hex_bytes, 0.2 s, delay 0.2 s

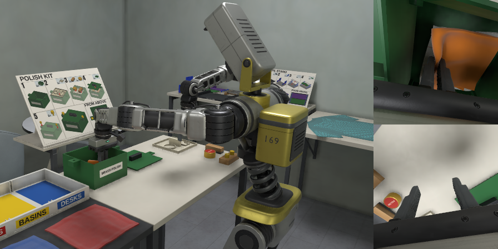R 21 462 1435, 0 100 0, -86 0 -51, 60. L -320 568 1359, -3 100 2, -56 0 -83, 7. Base. Camera 610, 1 27 96, 100 -4 0

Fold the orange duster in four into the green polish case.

8008008008008008007557FF7E27C1800800800CF2800800800
